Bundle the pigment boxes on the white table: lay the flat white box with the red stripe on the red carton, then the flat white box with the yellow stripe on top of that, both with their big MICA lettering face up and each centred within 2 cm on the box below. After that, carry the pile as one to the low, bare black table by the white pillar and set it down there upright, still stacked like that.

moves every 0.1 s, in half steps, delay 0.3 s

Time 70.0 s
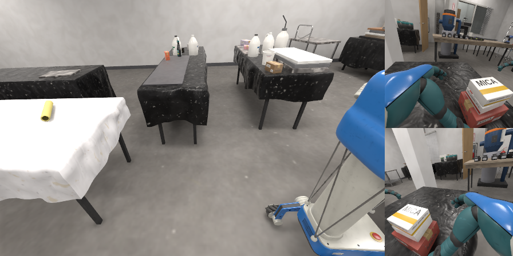C536 R834654298492567574600501510096t515477617i521617617m504617619e733640264 L829654370504567426400500494096t515524617i521383617m504383618e753611471

L500498500
L501498502
hold
hold
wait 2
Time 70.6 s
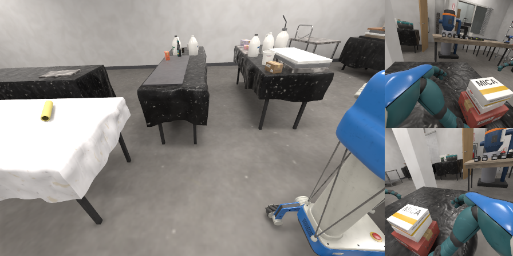C536 R834654298492567574600501510096t515477617i521617617m504617619e733640264 L829654370504567426400500494096t515524617i521383617m504383618e753611471

hold
hold
hold
hold
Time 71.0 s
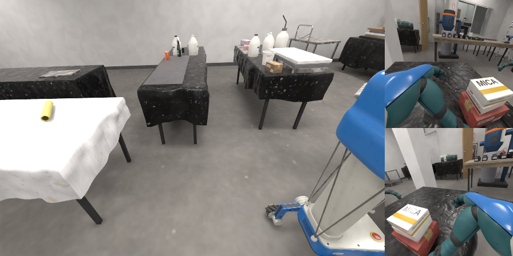C536 R834654298492567574600501510096t515477617i521617617m504617619e733640264 L829654370504567426400500494096t515524617i521383617m504383618e753610471

hold
hold
hold
hold
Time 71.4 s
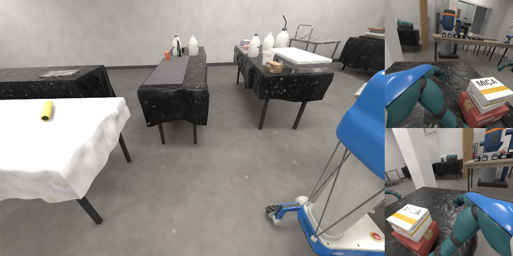C536 R834654298492567574600501510096t515477617i521617617m504617619e733640264 L829654370504567426400500494096t515524617i521383617m504383618e753610471

done
